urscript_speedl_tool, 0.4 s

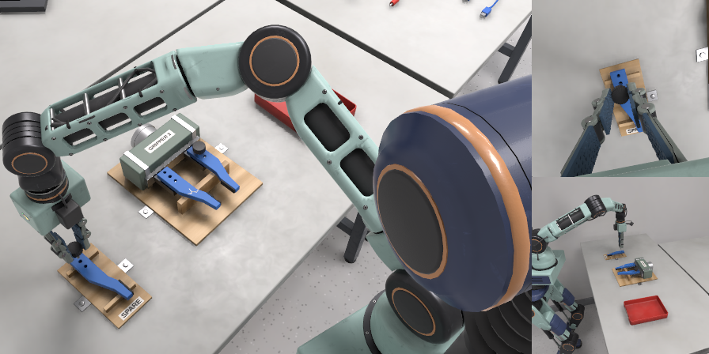R -294 903 503, -1 100 1, 65 0 76, 24. Base. Camera 1845, 4 81 59, 100 -5 0

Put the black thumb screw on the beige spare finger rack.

speedl(in_tool([0.006, 0.004, 0.038, 0.00, 0.00, 0.00]), a=5)
rq_move(227)
set_base([0.000, 0.000, 0.000])
